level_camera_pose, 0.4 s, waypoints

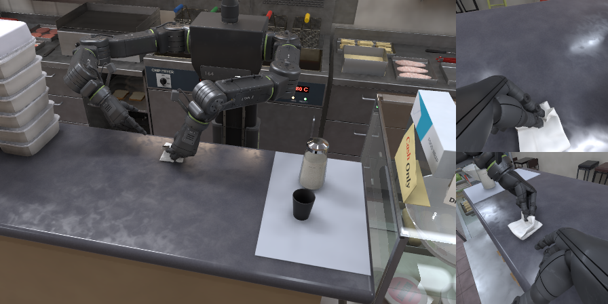R -258 635 997, 59 69 42, 38 22 -90, 61, tips 12 -11 103, 12 89 103, 5 37 62, -8 33 56, -18 33 50. L -152 662 886, -45 74 50, 19 -47 86, 0, tips 12 -34 106, 22 -41 105, 7 -44 107, -8 -35 48, -18 -35 44. Camera 1900, 0 60 80, 100 -1 0
R436659499559569542538522410061t500500500i500500500m500500500r500500500l500500500 L462665472455574550519453586000t500500500i500500500m500500500r500500500l500500500

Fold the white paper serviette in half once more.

R435659499559569541537522410061m500500499r500500499 L462665471455577545519459589000t500503498i499493500m499495498r500501503l500501502
